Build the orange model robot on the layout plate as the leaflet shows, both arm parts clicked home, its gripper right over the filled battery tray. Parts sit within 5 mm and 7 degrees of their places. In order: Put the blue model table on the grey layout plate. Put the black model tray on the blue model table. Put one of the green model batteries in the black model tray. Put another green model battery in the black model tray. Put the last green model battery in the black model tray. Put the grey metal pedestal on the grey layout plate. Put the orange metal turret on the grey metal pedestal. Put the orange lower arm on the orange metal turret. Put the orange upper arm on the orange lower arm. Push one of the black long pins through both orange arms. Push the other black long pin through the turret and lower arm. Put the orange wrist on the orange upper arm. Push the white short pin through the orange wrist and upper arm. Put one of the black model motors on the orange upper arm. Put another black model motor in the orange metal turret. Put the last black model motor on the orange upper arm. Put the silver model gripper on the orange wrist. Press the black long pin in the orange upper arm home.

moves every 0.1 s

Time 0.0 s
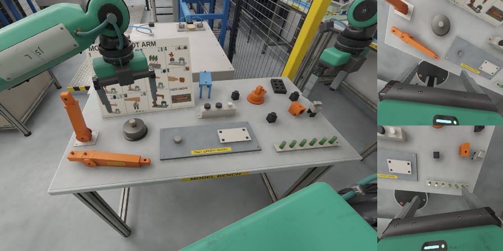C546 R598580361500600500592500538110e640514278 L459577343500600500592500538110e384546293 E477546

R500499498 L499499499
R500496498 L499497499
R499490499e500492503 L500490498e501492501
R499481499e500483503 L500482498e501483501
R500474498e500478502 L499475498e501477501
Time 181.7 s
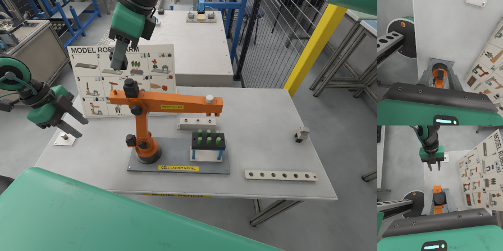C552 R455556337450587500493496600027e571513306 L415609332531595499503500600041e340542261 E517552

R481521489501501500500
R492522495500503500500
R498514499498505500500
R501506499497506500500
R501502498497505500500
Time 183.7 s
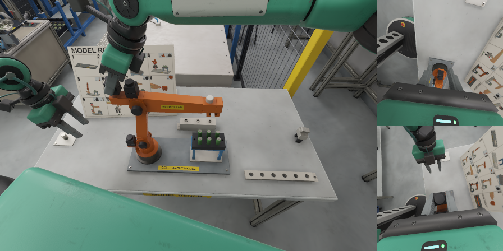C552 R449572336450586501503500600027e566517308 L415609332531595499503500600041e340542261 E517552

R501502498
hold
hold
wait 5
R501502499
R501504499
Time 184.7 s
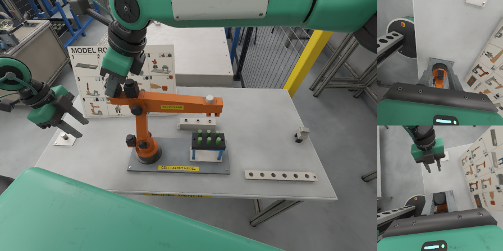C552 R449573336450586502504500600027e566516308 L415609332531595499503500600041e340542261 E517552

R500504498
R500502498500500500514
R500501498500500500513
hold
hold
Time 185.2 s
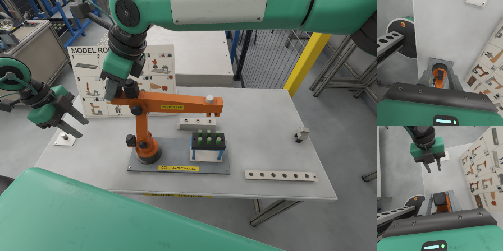C552 R449574335450586502504500600040e566517309 L415609332531595499503500600041e340542261 E517552

R502497499
R507490498
R512482497
R514478498500500501500
R512479499500500503500e513496497
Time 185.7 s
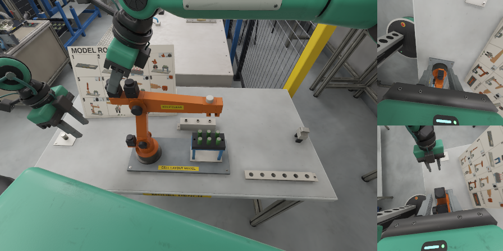C552 R453567335449586502504500600040e570515307 L415609332531595499503500600041e340542261 E517552

R506484500501501508500e516501498
R501488502501501513500e518510501
R497491505501502516500e519519504
R494491508502502518527e518522505
R490491511502502520500
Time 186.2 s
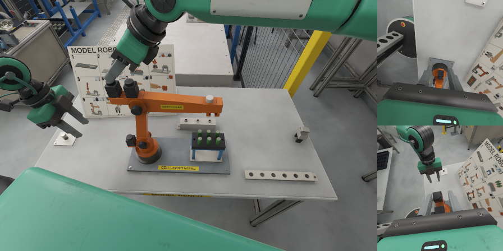C552 R451561339428569506507499600051e579520308 L415609332531595499503500600041e340543261 E517552

R488491514501503520500
R488493519500503520500
R490495522500502520500
R493499525499502520500
R497503527498502519500 L502497499
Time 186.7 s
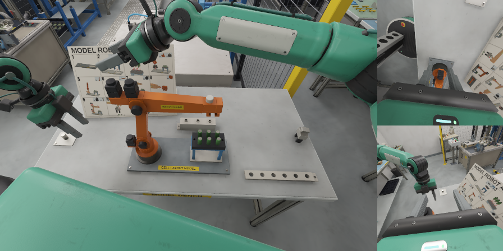C552 R446560351409540509511503599067e583542312 L415609332531595499503500600041e340542261 E517552

R505509528496501517500e500563503 L505490500500500501500
R515515528494501514500e502564498 L508481501500500503510
R531520526493500511500e510561492 L514470504499500506500
R544522521492499508500 L519461506499500508500
R550524516492499505500 L523457506499500508500
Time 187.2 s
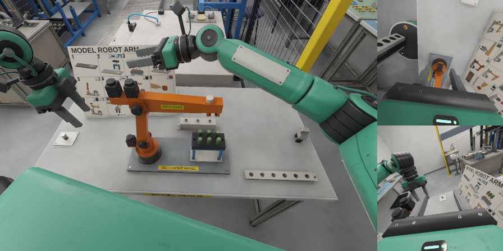C552 R460569365402521506509518598067e588573310 L422595334522598498503501600051e341547270 E517552

R550523511492499502500 L523455506499500509500
R550521507492498500500e524517486 L524454504499500509500
R550519505492498499500e524510487 L526454503499500508500
R550519504493498498500e523510486 L531456501499501507500
R552519502493498498500e523508486 L536458499500501506500e539501567
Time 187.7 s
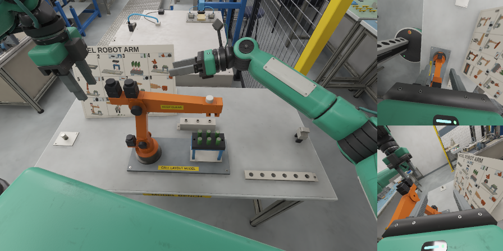C552 R487581368402522500507531595067e601584301 L436572336508600497503503600051e352557302 E517552

R553518501493498498500e522505487 L541463496501500505500e539484558
R553518501494498497500e521503487 L545467494502500504500e537471548
R554517499494498496500e520501487 L548475493502500503500e538465539
R555517498494498496500e520500486 L550484494502500502500e537462532
R555518497495498496500e519499486 L551495495501501501500e536464525
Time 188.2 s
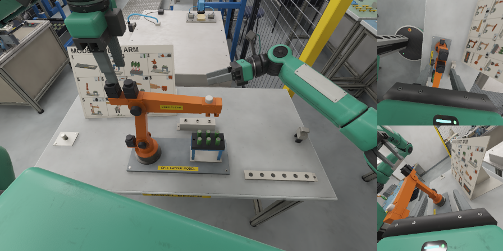C552 R515591369404527494506542591067e614585293 L460559334501600500503500600051e372542326 E517552

R555518497496498496500e518499487 L551505497e536470523
R556518496496498496500e517498487 L548514498500500500500e537484523
R557518495496498496500e517497487 L544520499
R556517494497498495500 L536523500500500500500
R554517494497498495500 L527521500
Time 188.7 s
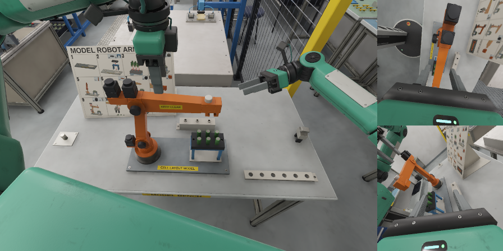C552 R545601367407534489506547588067e624584285 L482568334500600500503500600051e390533338 E517552

R553518492498499495500 L516517499500500500500
R553518490499499495500e513496488 L508514499
R554517490500499494500e512494489 L503509499
R555516491500499494500e510494491 L501505499
R554516490501499495500e509496491
